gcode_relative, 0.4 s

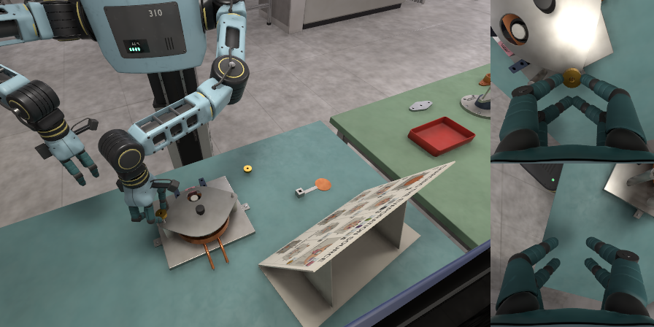R 424 -196 1029, 0 0 -100, 74 67 0, 38, tips 18 -27 131, 19 27 131, -19 28 131, -19 -27 131. L 538 -13 973, -2 1 -100, 98 -18 -2, 22, tips 18 18 130, 19 -20 131, -19 -6 126, -19 7 126. Base. Camera 955 197 1555, -69 5 -72, 11 99 -3

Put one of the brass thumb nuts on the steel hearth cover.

T1 G91 G1 X-0.1 Y0.4 Z0.1 A0.0 B0.0 C0.0 S38.7
T2 G91 G1 X0.2 Y-0.3 Z-0.7 A0.1 B0.0 C-0.4 S7.3
